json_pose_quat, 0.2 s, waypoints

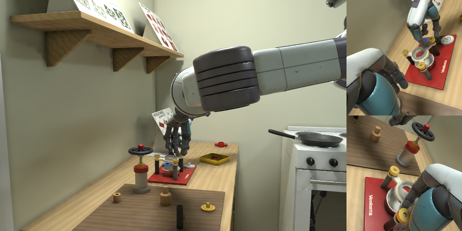R 754 -197 112, -1 -1 -100, 40 92 -1, 19, tips 22 30 153, 23 85 155, 8 54 93. L 676 48 189, 0 0 -100, -80 60 0, 49, tips 21 -23 153, 30 -93 155, 6 -93 154. Base. Camera 282 1089 457, 37 -92 -12, -93 -37 -1
{"right": {"position": [0.754, -0.197, 0.112], "rotation": [0.006, -0.205, -0.979, 0.005], "gripper": 0.019, "thumb": [0.022, 0.030, 0.153], "index": [0.023, 0.085, 0.155], "middle": [0.008, 0.054, 0.093]}, "left": {"position": [0.676, 0.048, 0.189], "rotation": [0.002, 0.446, -0.895, 0.001], "gripper": 0.049, "thumb": [0.021, -0.023, 0.153], "index": [0.030, -0.093, 0.155], "middle": [0.006, -0.093, 0.154]}, "base": [0.000, 0.000, 0.000]}

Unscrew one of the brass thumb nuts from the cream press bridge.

{"right": {"position": [0.755, -0.197, 0.112], "rotation": [0.003, -0.327, -0.945, 0.000]}, "left": {"position": [0.677, 0.048, 0.189], "thumb": [0.022, -0.023, 0.153], "index": [0.030, -0.092, 0.154], "middle": [0.006, -0.092, 0.154]}}
